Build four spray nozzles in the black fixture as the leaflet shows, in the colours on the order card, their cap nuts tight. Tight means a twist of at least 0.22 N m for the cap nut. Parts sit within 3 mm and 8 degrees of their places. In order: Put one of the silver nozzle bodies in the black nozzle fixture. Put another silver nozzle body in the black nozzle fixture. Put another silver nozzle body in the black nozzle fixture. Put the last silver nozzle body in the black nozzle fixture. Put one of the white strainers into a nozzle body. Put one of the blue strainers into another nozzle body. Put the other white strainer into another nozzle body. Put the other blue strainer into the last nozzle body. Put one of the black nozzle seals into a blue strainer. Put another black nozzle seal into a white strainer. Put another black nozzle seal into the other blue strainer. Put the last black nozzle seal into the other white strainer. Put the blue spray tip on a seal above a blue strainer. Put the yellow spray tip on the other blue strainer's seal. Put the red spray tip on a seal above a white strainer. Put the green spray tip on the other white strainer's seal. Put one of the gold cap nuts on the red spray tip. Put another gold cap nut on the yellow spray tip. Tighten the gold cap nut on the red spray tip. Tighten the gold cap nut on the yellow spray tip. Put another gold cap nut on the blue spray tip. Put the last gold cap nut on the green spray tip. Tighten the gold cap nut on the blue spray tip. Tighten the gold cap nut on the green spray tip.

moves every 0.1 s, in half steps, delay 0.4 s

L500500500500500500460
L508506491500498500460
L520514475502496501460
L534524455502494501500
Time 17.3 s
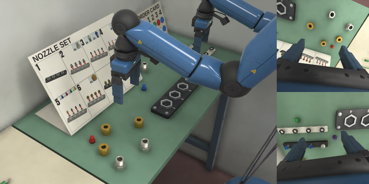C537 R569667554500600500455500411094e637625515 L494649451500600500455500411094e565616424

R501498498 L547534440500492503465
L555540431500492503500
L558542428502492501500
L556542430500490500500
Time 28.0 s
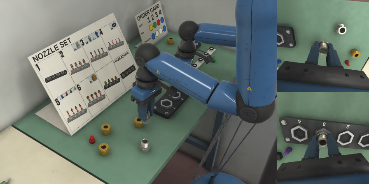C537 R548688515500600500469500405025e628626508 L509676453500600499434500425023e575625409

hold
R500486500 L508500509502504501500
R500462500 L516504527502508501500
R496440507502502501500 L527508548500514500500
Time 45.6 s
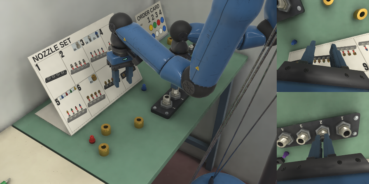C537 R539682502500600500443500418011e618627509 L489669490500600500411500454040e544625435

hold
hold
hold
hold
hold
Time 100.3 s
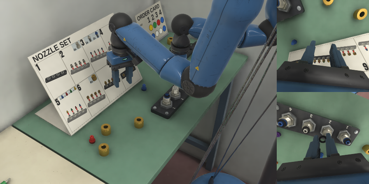C537 R539677503501600501491501400020e618627509 L489669490500600500411500454040e544625435

R500508500
R500516500
R500518500
R500518500
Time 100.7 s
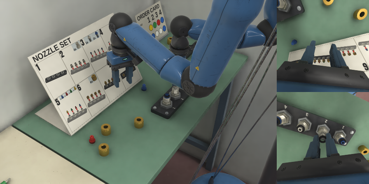C537 R539677502500600500491500400020e618627509 L489669490500600500411500454040e544625435

R500516500
R500514500
R500508500
hold
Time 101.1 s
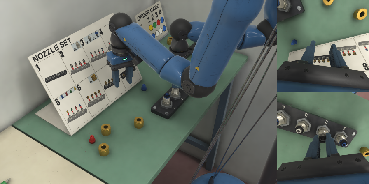C537 R539681502500600500491500400020e618627509 L489669490500600500411500454040e544625435

hold
R500500500
hold
hold
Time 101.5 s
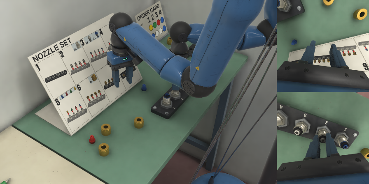C537 R539682502500600500491500400020e618627509 L489669490500600500411500454040e544625435

hold
hold
hold
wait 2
R500500500500500500520
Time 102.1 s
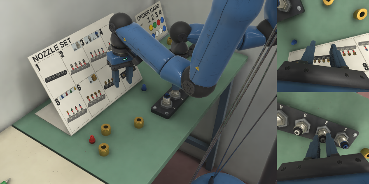C537 R539682502500600500491500400020e618627509 L489669490500600500411500454040e544625435

hold
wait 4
R500494500 L503502503
R500476500 L511510515500496500500
R498462509499498502500 L522520530500494500500
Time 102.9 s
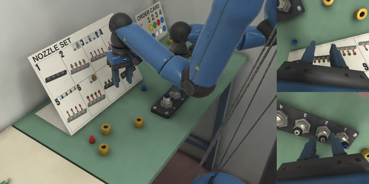C537 R539682502500600500491500400040e618627509 L489669490500600500411500454040e544625435

R491462540499490504500 L534530546500490500500
R486470573500484506500 L543538557500486500500
R482484590501482508500 L547542562502484501500
R479496599501480508500 L548542564502484501500
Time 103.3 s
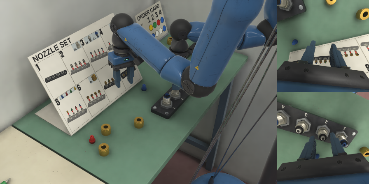C537 R538678503500600500492500400040e618627509 L491672494500600500412500452040e544625435

R478500601501480508500 L548540564500484500500
R479500599501480508500 L542538558500486500500
R478500598501480508500 L533530545503490500500
R477500599501480508500 L523518528503492500500
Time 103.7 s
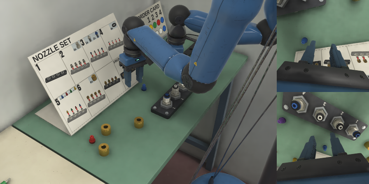C537 R535673521494600499506499400040e616627510 L501681507500600499418499442040e545624440

R478498601499480510500 L509508514
R479498599499480510500 L502502504500500500500
R479498596499480510500
R478498598498480509500
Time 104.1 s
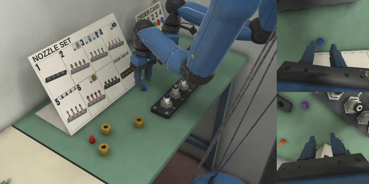C537 R530674543488599496521499402040e609626514 L509688517500600500424500435040e545622446

R481498598499480507500
R482498590499480507500
R486498570499486507500
R490498547499492504500
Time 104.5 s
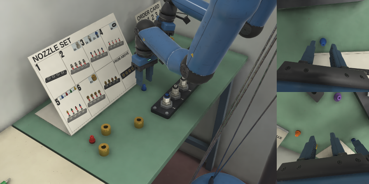C537 R525673565482598492536499407040e600624523 L509688518500600500424499435040e545622447

R496498523500496503500
R499498507502498501500
hold
hold
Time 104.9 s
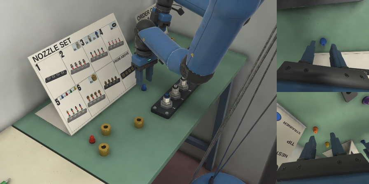C537 R522673581478597488547499412040e593619534 L509688518500600500424500435040e545622447

hold
L500502500
L500512500
L501524498
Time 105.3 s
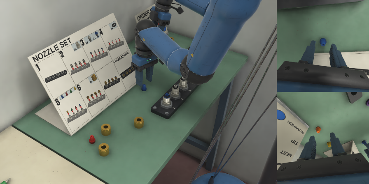C537 R522673582478597488547500412040e593619534 L509688517500600500424500435040e545622447

L501530498
L500528500
L500516500
hold
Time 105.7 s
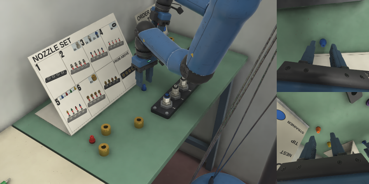C537 R521673582478597488547500412040e593619534 L509691517500600500424499435040e545622447

hold
hold
L498500499500500500468
hold
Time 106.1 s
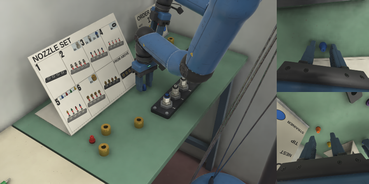C537 R522673582478597488547500412040e593619534 L509695517500600500424500435040e545622447

hold
hold
hold
hold
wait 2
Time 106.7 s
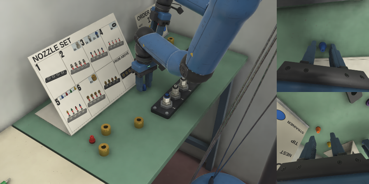C537 R522673582478597488547500412040e593619534 L509695517500600500424500435022e545622447

L509490502500502500495
L522472506500506500504
L545460510500514500500
L572458515500522500500
L590458518500528500500
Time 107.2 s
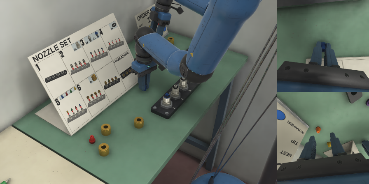C537 R522673582478597488547500412040e593619534 L509695517500600500424500436013e545622447

L596458521500530497500
L595458522500528497500
L595456522498528499500
L595458522498530499500
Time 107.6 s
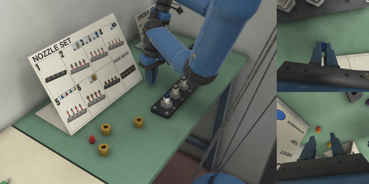C537 R521673582478597488547500412040e593619534 L521686520499600500416499446013e550623445

L592458522501530498500
L578476518501524498500
L552506511498516499500
L526518507498508499500
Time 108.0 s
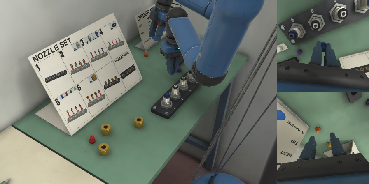C537 R522673582478597488547500412040e593619534 L543676525499600500406499466013e555623447

L507510504
hold
hold
hold
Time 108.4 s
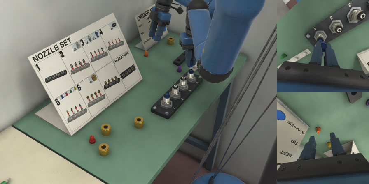C537 R522673582478597488547500412040e593619534 L557674528500600499402500482013e558622449

L501508498
L501518498502500501500
L501522498
L501518498
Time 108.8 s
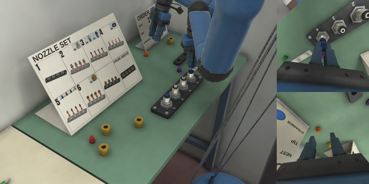C537 R521673582478597488547500412040e593619534 L557675529500600500402500482013e558622449

L500508500
hold
hold
L500500500500500500527
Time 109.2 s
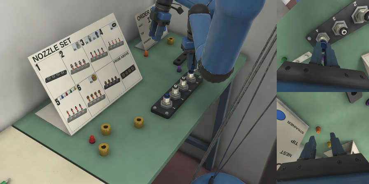C537 R522673582478597488547500412040e593619534 L557678529500600500402500482013e558623448

hold
hold
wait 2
L500500500
hold
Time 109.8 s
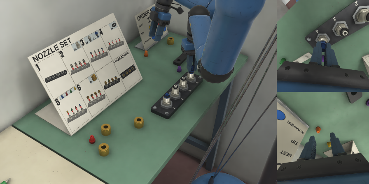C537 R522673582478597488547500412040e593619534 L557679528500600500402500482013e558623448

hold
R491504492500504500500 L500486500
R472514481500510500500 L500462500
R451526465500516500500 L492438493
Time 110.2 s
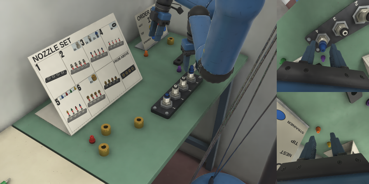C537 R522673582478597488547500412040e593619534 L557679529500600500402500482040e558623448

R432534453500522500500 L480422483
R421538447500526500500 L461434466
R420538446499528502500 L438464446
R432534451500524503500 L426494432
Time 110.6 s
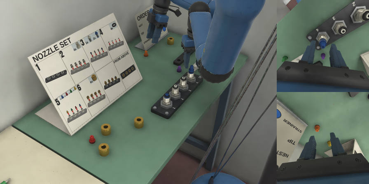C537 R516676578477597490541500409040e591619533 L557671528500600500402500482040e558623448

R448526462502518501500 L422512429
R469516478500510500500 L422522429
R488504492499504502500 L423526430
L423526430
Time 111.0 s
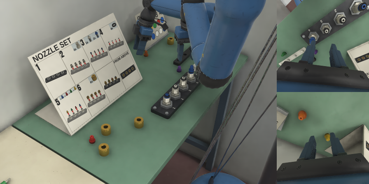C537 R499685566475597494523500403040e582616531 L545662518500600501402500482040e555625441

L422526431
L422526431
L422526429
L422524429
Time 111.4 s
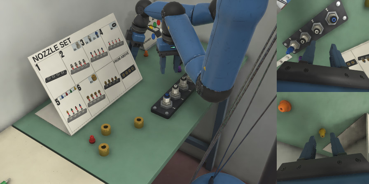C537 R495687563475597495518499402040e579615530 L528667502500600501402500482040e555626429

L422524429
L422526431
L422526431
L420526430
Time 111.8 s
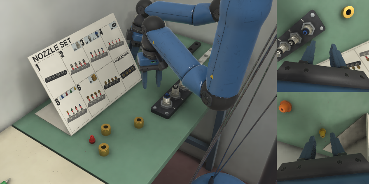C537 R495687564475597495518499402040e579615530 L511673486501600501402501482040e557627422

L420526430
L420524430
L420524430
L420524430
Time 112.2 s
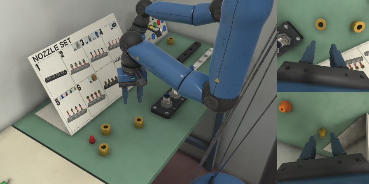C537 R495687564475597495518499402040e579615530 L493679471500600501402501482040e556627422

L420524430
L431522439
L447516454
L467508471
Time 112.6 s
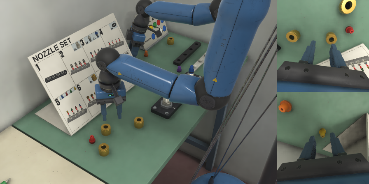C537 R495687564475597495518499402040e579615530 L476684456500600501402501482040e549626424

L488504487
hold
hold
hold
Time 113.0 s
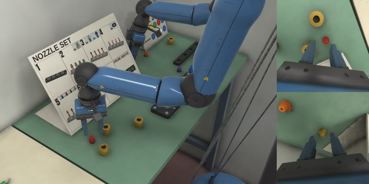C537 R495687564475597495518499402040e579615530 L464688445500600501402500482040e542625425

hold
R496512499 L499512502
R493526499 L500526500
R491530498 L500530500
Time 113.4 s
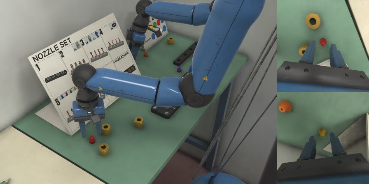C537 R495687564475597495518499402040e579615530 L464688445500600500402500482040e542625425

R493528499 L500528500
R496516499 L500516500
hold
hold
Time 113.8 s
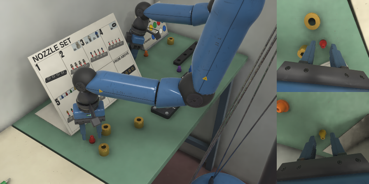C537 R494692563475597495518499402040e577613531 L464692445500600500402500482040e541625425

hold
hold
hold
R500500500502500501468 L500500500498500499468
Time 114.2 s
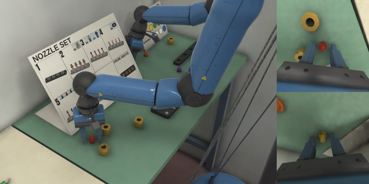C537 R493694563475597495518499402040e576612532 L464695445500600500402500482040e541625425

hold
hold
hold
hold
hold
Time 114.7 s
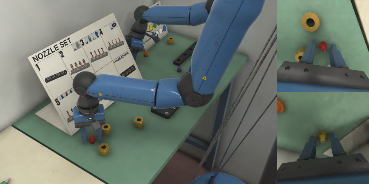C537 R493694563474597495518500402040e576613531 L464695445500600500402500482040e540625425

hold
hold
R500486500500500500504 L502486501
R500462500 L505462504500500500504
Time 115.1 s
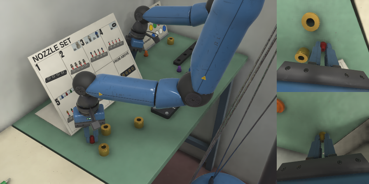C537 R493694563474596495518500402013e576613531 L464695445500600500402500482013e540625425

R502438501 L520444517500498500500
R501416498 L542434537500496500500
R503404497 L560442553500496500500
R504402493 L574460565501494498500
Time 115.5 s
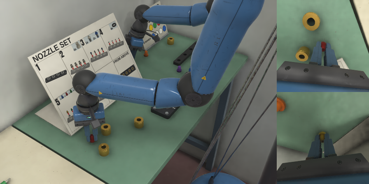C537 R493690563474596496518500402013e577614531 L464691445500600500402500482013e541625425

R510408480 L578472571501492498500
R519418458 L580474573501492498500
R528442434500500497500 L580476573501494498500
R537474415 L580476573501494498500
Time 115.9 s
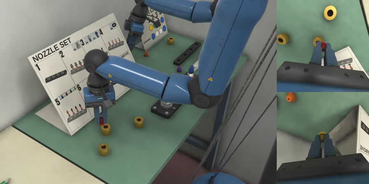C537 R493670563474596496518501402013e580615529 L476679456500600500402500478013e549626424

R542500407 L571478565501494498500
R545518404 L556484549501494498500
R545528404 L535490530
R545530406 L515496513
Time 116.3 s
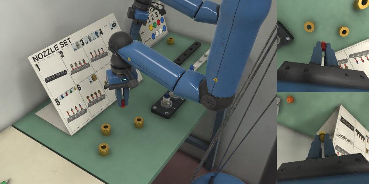C537 R499657550475597496517501402013e586619523 L493673473500600500404499473013e555627423

R545528406
R544528405
R544528405
R544528405
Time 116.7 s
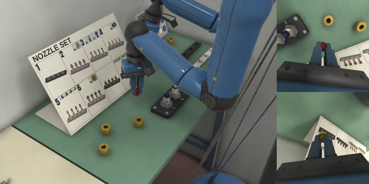C537 R510662529475597496518501402013e600625514 L502671480500600500404500471013e556627423

R544528408
R544526408
R539524420
R529518440
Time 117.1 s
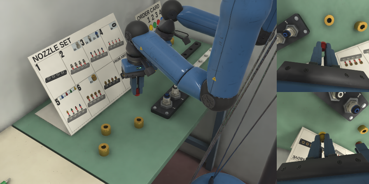C537 R519668508475597496517501402013e612627509 L502671480500600500404500471013e556627423

R517510462
hold
R500500497
hold
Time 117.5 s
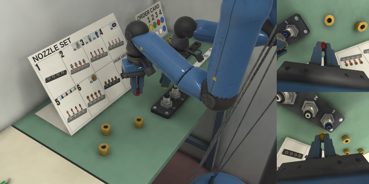C537 R528673490475597496518501402013e620627509 L502671480500600500404500471013e556627423

R500500500
R500504500
R500514500
R500518500499500502500
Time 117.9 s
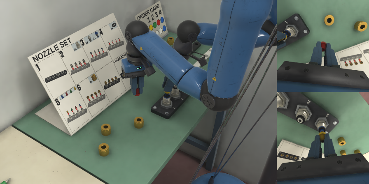C537 R528674488475597496518500402013e620627509 L502671480500600500404500471013e556627423

R502518501
R502514501
hold
hold
